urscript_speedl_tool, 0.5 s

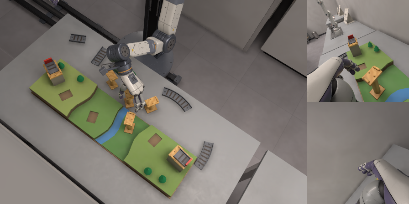R -281 860 849, 40 3 -91, -90 21 -39, 96, tips 15 -12 123, 21 106 124, 4 106 125, -13 107 122, -28 104 102. L -16 1098 489, -12 94 -33, -77 12 62, 78, tips 15 -1 124, 24 -94 126, 6 -93 125, -10 -40 66, -22 -39 59. Base. Camera 2033, 7 91 41, 100 -8 0

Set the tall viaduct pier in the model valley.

speedl(in_tool([0.000, 0.000, 0.000, 0.00, 0.00, 0.00]), a=5) # right
rq_move(0) # right
set_thumb([0.000, 0.000, 0.000]) # right
set_index([0.000, 0.000, 0.000]) # right
set_middle([0.000, 0.000, 0.000]) # right
set_ring([0.000, 0.000, 0.000]) # right
set_little([0.000, 0.000, 0.000]) # right
speedl(in_tool([-0.060, 0.058, -0.005, -0.26, 0.01, 0.63]), a=5) # left
rq_move(48) # left
set_thumb([0.000, 0.000, 0.000]) # left
set_index([0.000, 0.000, 0.000]) # left
set_middle([0.000, 0.000, 0.000]) # left
set_ring([0.000, 0.000, 0.000]) # left
set_little([0.000, 0.000, 0.000]) # left
set_base([0.000, 0.000, 0.000])
